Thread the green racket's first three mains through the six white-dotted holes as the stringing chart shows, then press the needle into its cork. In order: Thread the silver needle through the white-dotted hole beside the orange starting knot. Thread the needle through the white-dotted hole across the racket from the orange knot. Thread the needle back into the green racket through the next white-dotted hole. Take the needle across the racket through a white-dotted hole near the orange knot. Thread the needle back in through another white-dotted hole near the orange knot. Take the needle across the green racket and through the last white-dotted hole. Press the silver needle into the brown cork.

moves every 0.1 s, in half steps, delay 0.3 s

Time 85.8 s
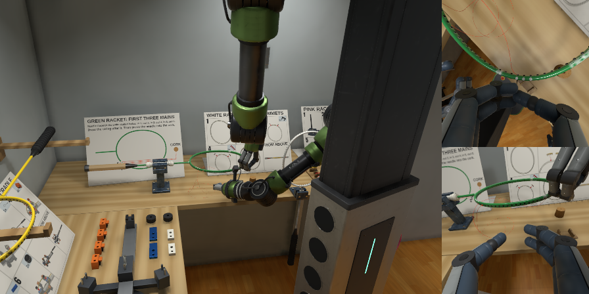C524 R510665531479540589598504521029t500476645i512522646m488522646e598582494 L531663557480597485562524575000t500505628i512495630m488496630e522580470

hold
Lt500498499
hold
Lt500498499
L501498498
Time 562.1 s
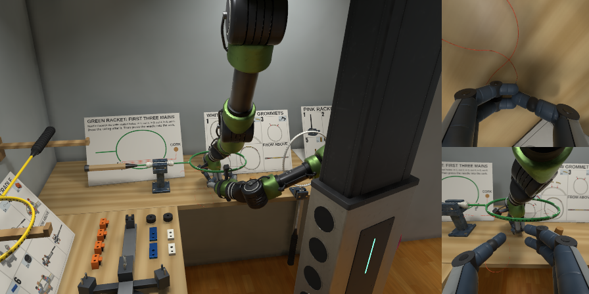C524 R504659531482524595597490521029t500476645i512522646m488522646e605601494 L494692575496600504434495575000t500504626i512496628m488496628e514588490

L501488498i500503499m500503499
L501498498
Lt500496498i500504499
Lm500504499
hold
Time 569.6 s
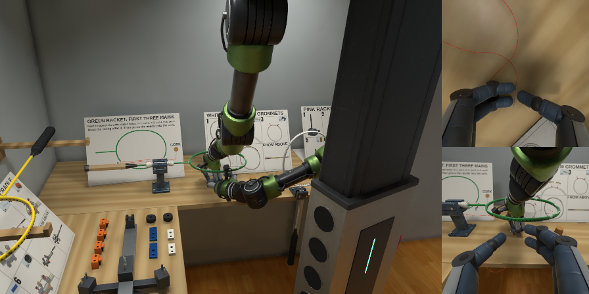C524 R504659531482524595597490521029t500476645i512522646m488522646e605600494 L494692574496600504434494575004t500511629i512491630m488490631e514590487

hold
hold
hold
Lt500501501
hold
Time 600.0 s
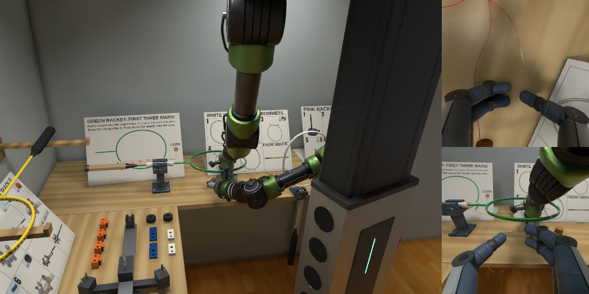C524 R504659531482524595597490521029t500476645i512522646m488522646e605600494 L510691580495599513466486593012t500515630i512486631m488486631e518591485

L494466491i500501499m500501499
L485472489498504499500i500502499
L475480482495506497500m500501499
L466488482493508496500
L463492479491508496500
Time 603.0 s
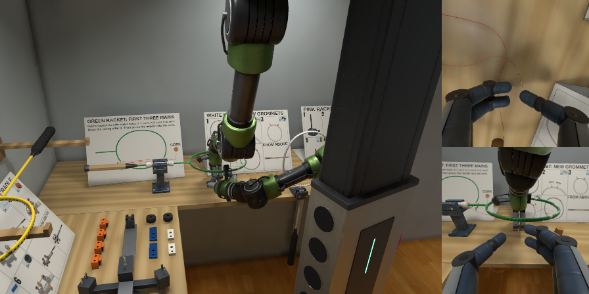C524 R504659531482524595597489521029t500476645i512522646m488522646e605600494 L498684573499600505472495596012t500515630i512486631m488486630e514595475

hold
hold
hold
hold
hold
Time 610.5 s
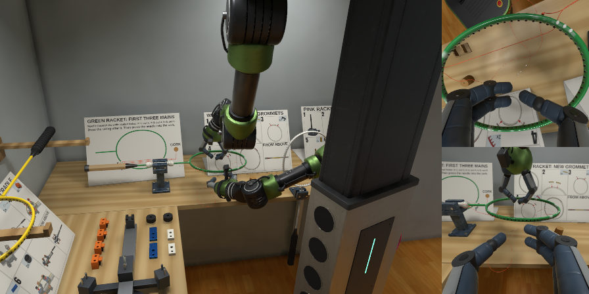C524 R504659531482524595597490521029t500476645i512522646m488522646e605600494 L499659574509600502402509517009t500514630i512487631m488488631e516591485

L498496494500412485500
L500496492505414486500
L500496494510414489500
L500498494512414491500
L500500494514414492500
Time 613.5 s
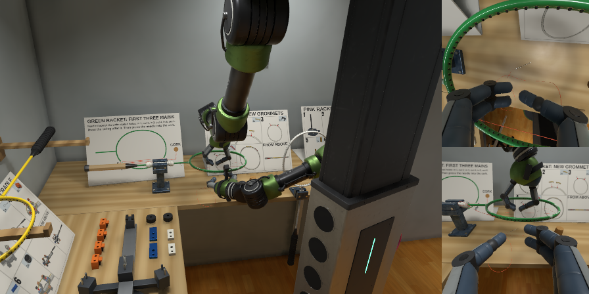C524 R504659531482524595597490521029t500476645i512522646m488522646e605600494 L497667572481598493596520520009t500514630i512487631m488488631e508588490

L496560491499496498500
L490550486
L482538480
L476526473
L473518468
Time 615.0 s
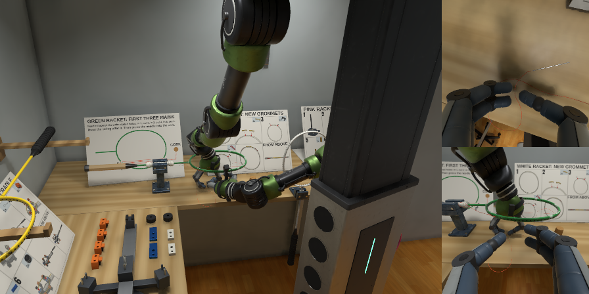C524 R504659531482524595597489521029t500476645i512522646m488522646e605600494 L488688563486598489593517532009t500514630i512487631m488488631e503586492

hold
hold
hold
hold
hold
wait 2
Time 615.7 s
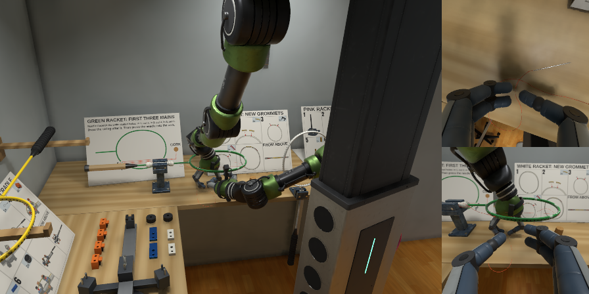C524 R504659531482524595597489521029t500476645i512522646m488522646e605600494 L488688563486598489593517533009t500514630i512487631m488488631e503586492

hold
hold
hold
hold
hold
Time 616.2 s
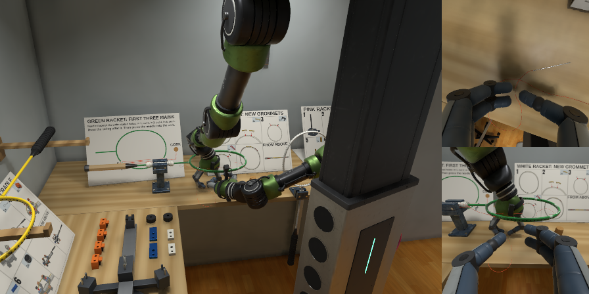C524 R504659531482524595597489521029t500476645i512522646m488522646e605600494 L488688563486598489593517533009t500514630i512487631m488488631e503586492

hold
hold
hold
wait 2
L501504498
L501510496
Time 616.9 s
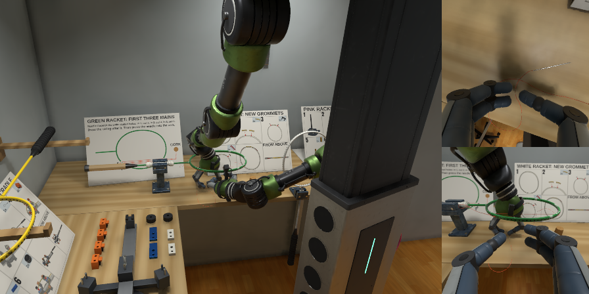C524 R504659531482524595597489521029t500476645i512522646m488522646e605600494 L488688563486598489593517533009t500514630i512487631m488488631e503586492

L500512494
L500512494
L501508496
L501506496
L501504498
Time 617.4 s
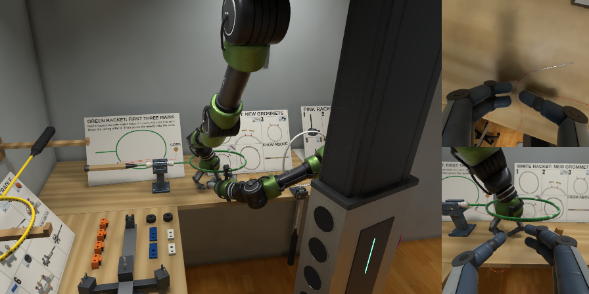C524 R504659531482524595597489521029t500476645i512522646m488522646e605600494 L488690562486598489593517533009t500514630i512487631m488488631e502585492

hold
hold
L501500498
hold
hold
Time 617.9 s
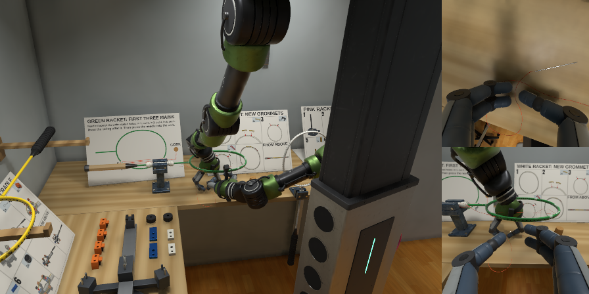C524 R504659531482524595597490521029t500476645i512522646m488522646e605600494 L488691562486598489593517533009t500513629i512487631m488488631e502585493

hold
Lt500496501i500505500m500505500
hold
Lt500495500i500505500m500505500
Lt500495500i500506500m500505500
Lt500498499i500502499m500501499
Lt500496498i500504498m500503498
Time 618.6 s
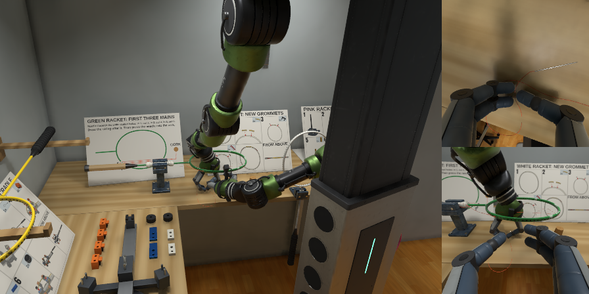C524 R504659531482524595597490521029t500476645i512522646m488522646e605600494 L488691562486598489593517533001t500510629i512491631m488491631e502585493

L502500499t500494496i500505497m500505497
hold
Lt500495497
L499500498
Lm500504499
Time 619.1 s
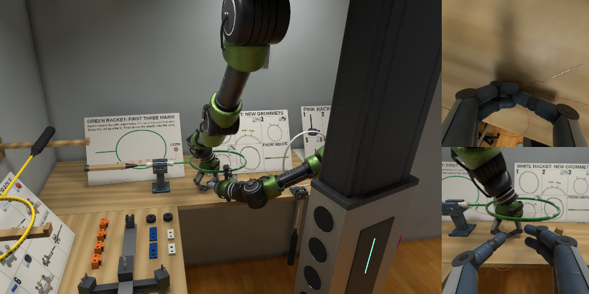C524 R504659531482524595597489521029t500476645i512522646m488522646e605600494 L488691562486598489593517533000t500505628i512495630m488495629e502585493

hold
Li500504498
L501500498
hold
hold
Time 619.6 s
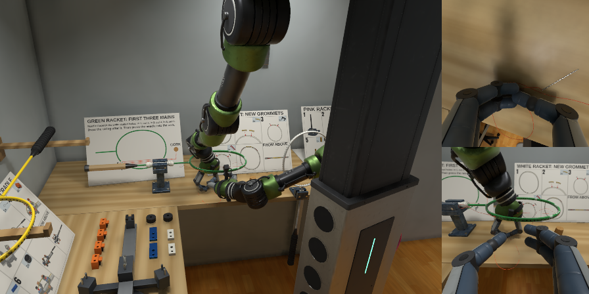C524 R504659531482524595597489521029t500476645i512522646m488522646e605600494 L488692562486598489593517533000t500504628i512496630m488497630e502584494

hold
hold
hold
hold
hold
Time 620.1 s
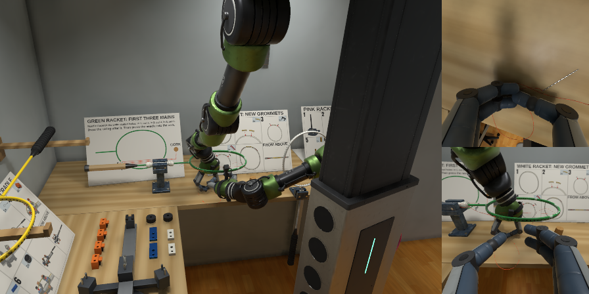C524 R504659531482524595597489521029t500476645i512522646m488522646e605600494 L488692562486598489593517533000t500504628i512496629m488497630e502584494

hold
hold
hold
hold
hold
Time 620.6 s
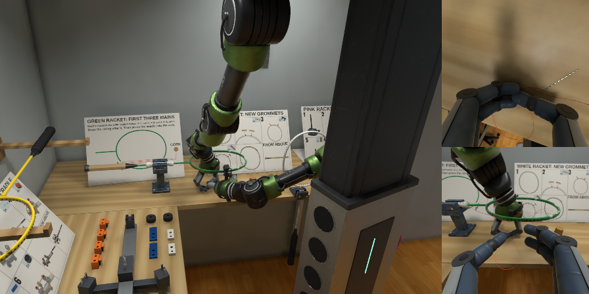C524 R504659531482524595597489521029t500476645i512522646m488522646e605600494 L488692562486598489593517533000t500504628i512496629m488497630e502584494

hold
L502496499
L502494499
L502488499
L501484498
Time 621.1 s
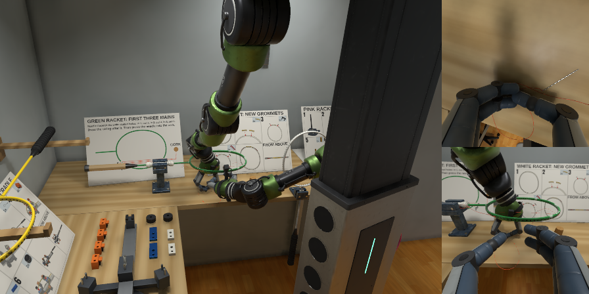C524 R504659531482524595597489521029t500476645i512522646m488522646e605600494 L488692562486598489593517533000t500504628i512496629m488497630e502584494

L504480499
L506478500
L512480505
L517484508
L518486514
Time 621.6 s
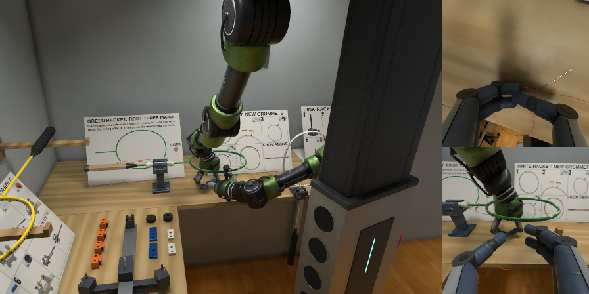C524 R504659531482524595597489521029t500476645i512522646m488522646e605600494 L488690562486598489593517533000t500504628i512496629m488497630e502586492

L519486516
L517484518
L519484518
L518486514
L517488510
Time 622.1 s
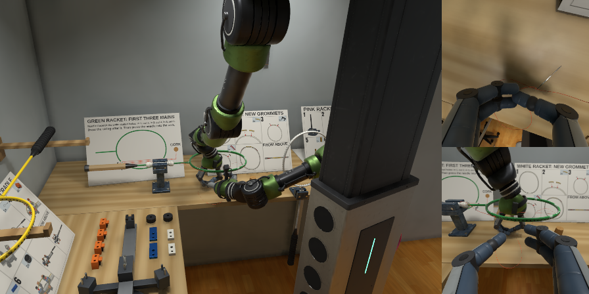C524 R504659531482524595597489521029t500476645i512522646m488522646e605600494 L491687564486598489593517533000t500504628i512496629m488497630e504586492

hold
L507494502
hold
hold
hold
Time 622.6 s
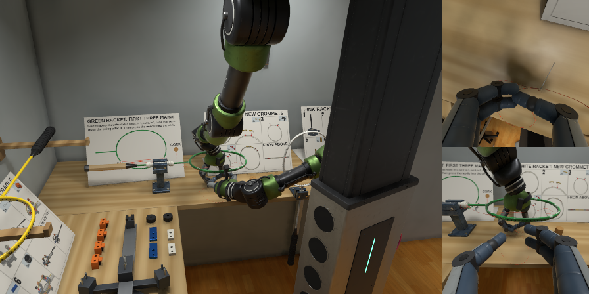C524 R504659531482524595597490521029t500476645i512522646m488522646e605600494 L493685567486598489593517533000t500504628i512496629m488497630e505585493

hold
hold
hold
hold
hold
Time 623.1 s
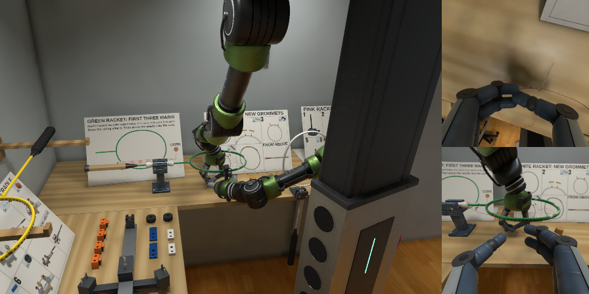C524 R504659531482524595597489521029t500476645i512522646m488522646e605600494 L494685567486598489593517533000t500504628i512496629m488497630e505585493

hold
hold
hold
hold
hold
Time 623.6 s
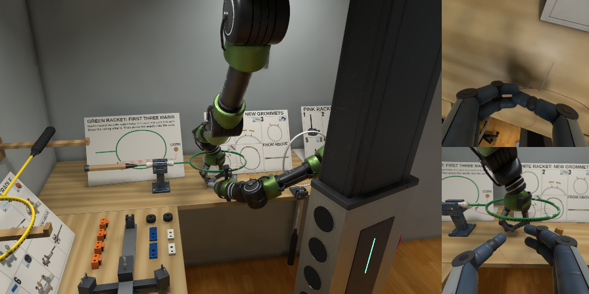C524 R504659531482524595597489521029t500476645i512522646m488522646e605600494 L493685567486598489593517533000t500504628i512496629m488497630e505585493

hold
hold
hold
hold
hold
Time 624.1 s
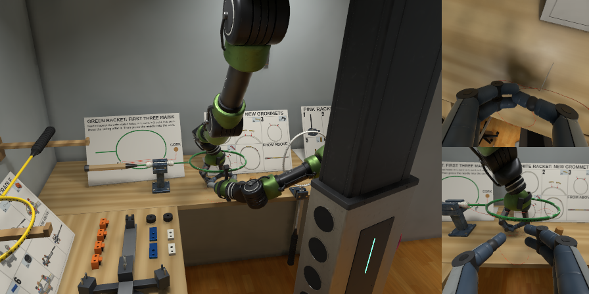C524 R504659531482524595597489521029t500476645i512522646m488522646e605600494 L493685567486598489593517533000t500504628i512496629m488497630e505585493

hold
hold
hold
hold
L503492503
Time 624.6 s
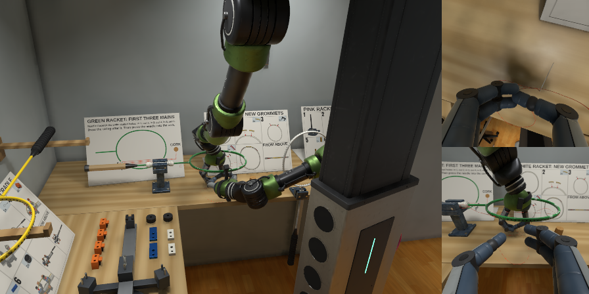C524 R504659531482524595597489521029t500476645i512522646m488522646e605600494 L493685567486598489593517533000t500504628i512496629m488497630e505585493

L506486507
L509478512501500502500
L512472513
L510468514499500502500
L507464513499500502500
L507460511
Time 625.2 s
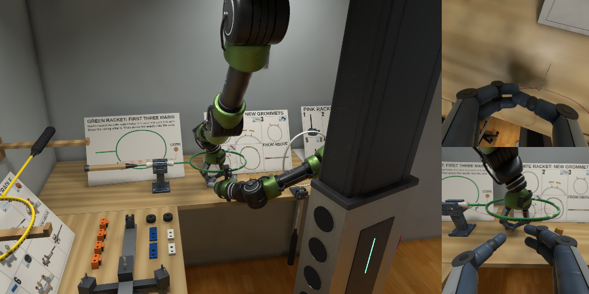C524 R504659531482524595597489521029t500476645i512522646m488522646e605600494 L494683568486598489593517533000t500504628i512496629m488497630e505585493

L509458510
L508456508
L508458506
L505462505
L503470505
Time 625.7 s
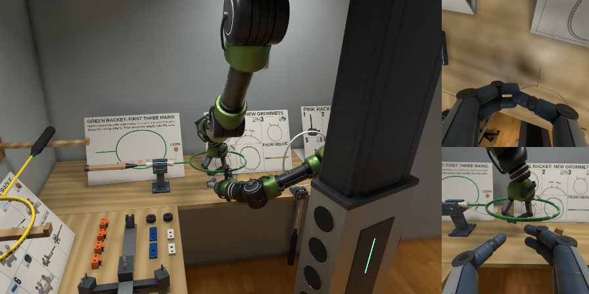C524 R504659531482524595597490521029t500476645i512522646m488522646e605600494 L495676571484598488593519533000t500504628i512496629m488497630e507586493

L501480504
L501488502
hold
hold
L501498498
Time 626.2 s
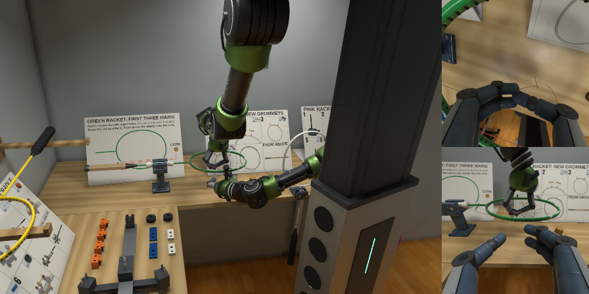C524 R504659531482524595597490521029t500476645i512522646m488522646e605600494 L496670572484598488593519533000t500504628i512496629m488497630e507587491

hold
hold
hold
hold
hold
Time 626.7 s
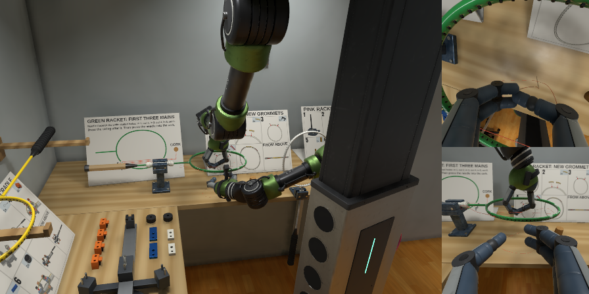C524 R504659531482524595597490521029t500476645i512522646m488522646e605600494 L496669572484598488593519533000t500504628i512496629m488497630e507587491

hold
hold
L501490498
L499478496501500502500
L499464496
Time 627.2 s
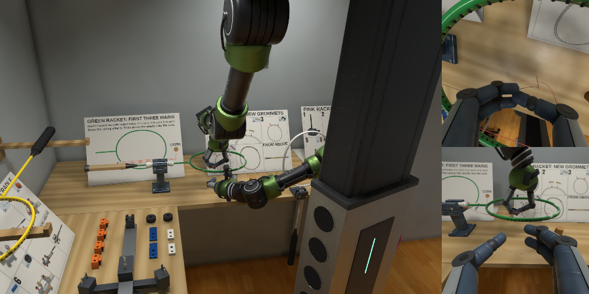C524 R504659531482524595597490521029t500476645i512522646m488522646e605600494 L496669572484598488593519533000t500504628i512496629m488497630e508587491

L497454497499500504500
L499446498
L502440501
L504436499499502502500
L503434497497500505500
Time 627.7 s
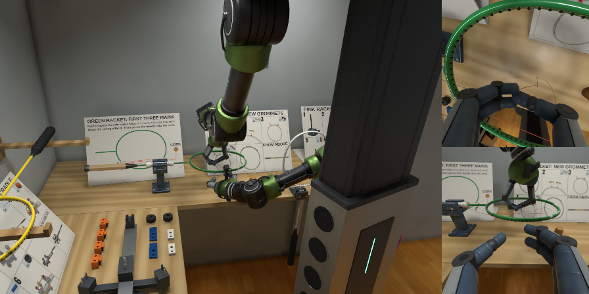C524 R504659531482524595597490521029t500476645i512522646m488522646e605600494 L496664572483598488592520533000t500504628i512496629m488497630e508588490

L502432493498496507500
L504430491496490509500
L503430489494486510500
L501430489495484512500
L499430490493482512500
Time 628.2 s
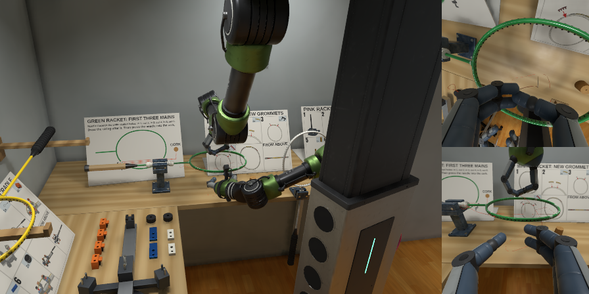C524 R504659531482524595597489521029t500476645i512522646m488522646e605600494 L496652572480597487592523533000t500504628i512497629m488497630e509589488

L499432490495482512500
L502440491494484510500
L502450491496488509500
L502466493497492505500
hold
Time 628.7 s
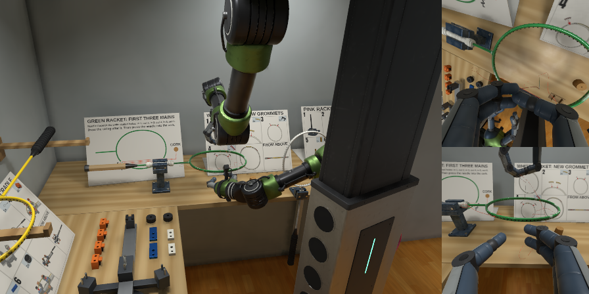C524 R504659531482524595597490521029t500476645i512522646m488522646e605600494 L496638570475595482586531542000t500504628i512497629m488497630e510589487

hold
hold
hold
hold
hold
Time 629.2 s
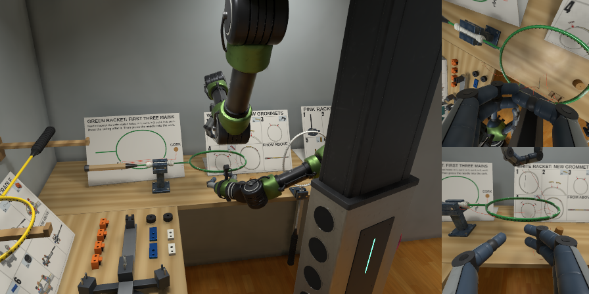C524 R504659531482524595597490521029t500476645i512522646m488522646e605600494 L496633569473594479583534545000t500504628i512497629m488497630e511589488

hold
hold
hold
hold
hold
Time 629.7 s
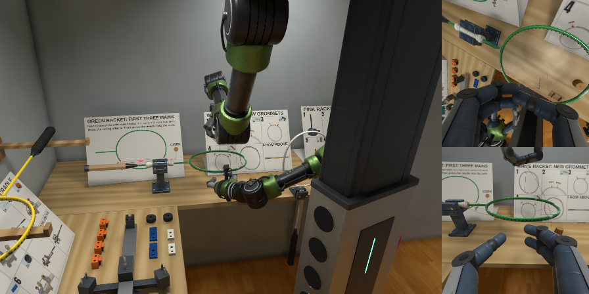C524 R504659531482524595597490521029t500476645i512522646m488522646e605600494 L496633569473594479583534545000t500504628i512497629m488497630e511589488

hold
hold
hold
hold
hold
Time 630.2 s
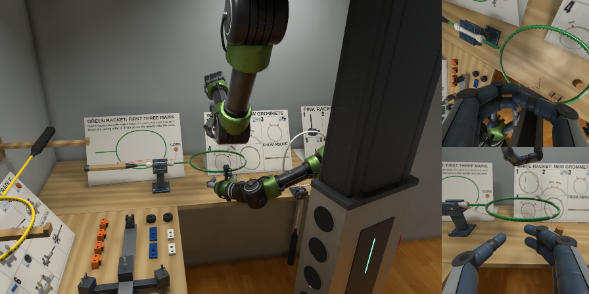C524 R504659531482524595597490521029t500476645i512522646m488522646e605600494 L496633569473594479583534545000t500504628i512497629m488497630e511589488

hold
hold
hold
hold
hold
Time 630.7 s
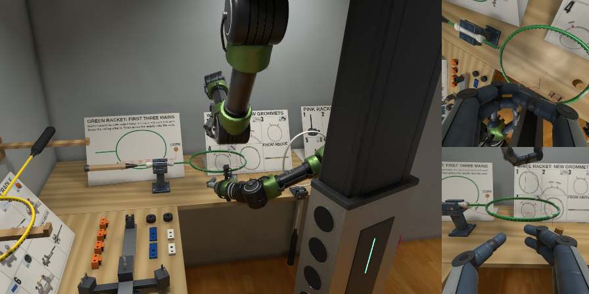C524 R504659531482524595597490521029t500476645i512522646m488522646e605600494 L496633569473594479583534545000t500504628i512497629m488497630e511589488

hold
hold
hold
hold
hold
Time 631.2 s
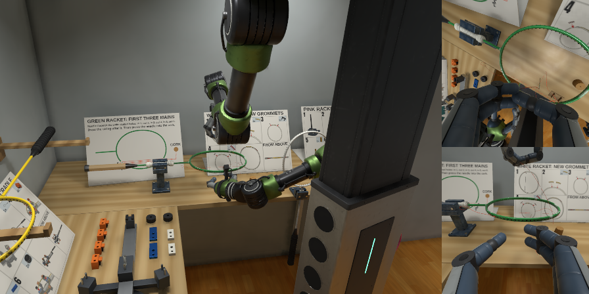C524 R504659531482524595597490521029t500476645i512522646m488522646e605600494 L496633569473594479583534545000t500504628i512497629m488497630e511589488

hold
hold
hold
hold
hold
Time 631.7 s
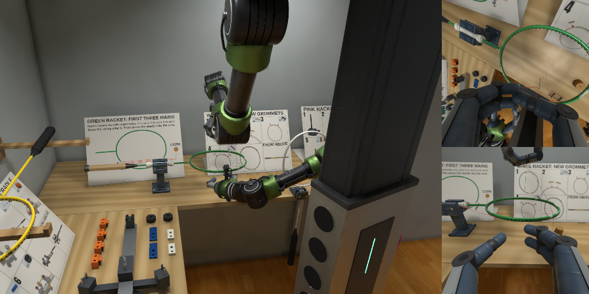C524 R504659531482524595597490521029t500476645i512522646m488522646e605600494 L496633569473594479583534545000t500504628i512497629m488497630e511589488

hold
hold
hold
hold
hold
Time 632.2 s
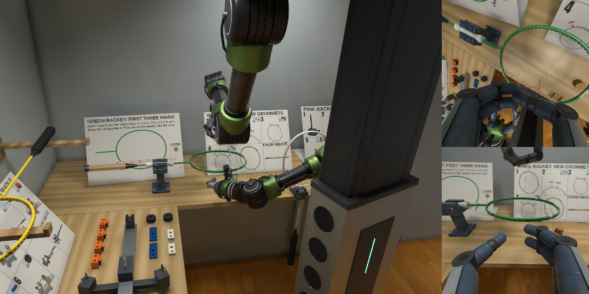C524 R504659531482524595597490521029t500476645i512522646m488522646e605600494 L496633569473594479583534545000t500504628i512497629m488497630e511589488

hold
hold
R502490499498504517500 L499494496502500499500
R505480503494506534500 L498490492504500499500
R508460506489510561500 L495486487505500497500
